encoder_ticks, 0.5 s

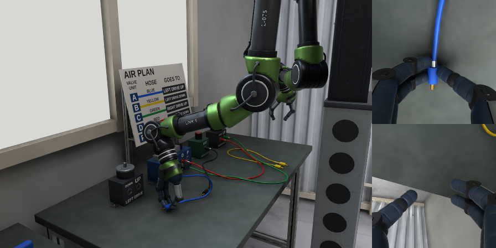R joints 58 -23 115 -32 -81 -81, 204 -487 161, 25 -14 -96, 84 52 15, 45, tips 0 -32 146, 12 31 147, -12 30 146. L joints 8 -4 76 -17 -105 -24, 347 289 23, 5 2 -100, -95 31 -5, 7, tips 0 12 144, 12 -11 146, -12 -13 146. Torso joints 829. Base. Camera -156 1009 516, 50 -83 -25, -86 -51 -2
2709,1791,3353,1682,1128,1123,45,0,-32,146,12,31,147,-12,30,146,2134,2001,2907,1855,856,1773,7,0,12,144,12,-11,146,-12,-13,146,829,0,0,2048

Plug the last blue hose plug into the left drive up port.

2707,1791,3353,1682,1128,1124,45,0,-32,146,12,31,147,-12,30,146,2063,1928,3045,1709,968,1566,0,0,-9,133,12,6,138,-12,6,137,830,0,0,2048
